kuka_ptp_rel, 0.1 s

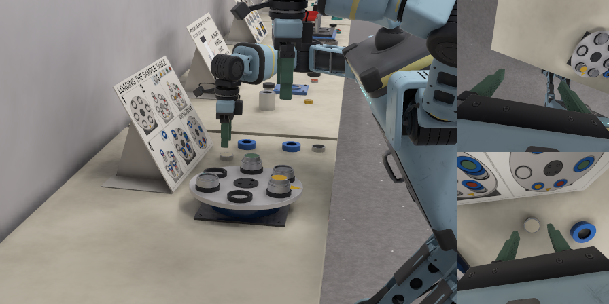R joints 114 57 -86 106 88 -90 54, 500 -303 57, 0 0 -100, -9 -100 0, 57. L joints 26 130 25 95 133 -104 20, 387 418 384, 0 0 -100, 0 -100 0, 110. Torso joints 386. Base. Camera 469 1754 688, 1 -95 -31, -100 -2 2

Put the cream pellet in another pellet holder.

R: PTP_REL {A1 -0.99, A2 -0.13, A3 -0.28, A4 -0.07, A5 -0.82, A6 0.91, A7 0.07}
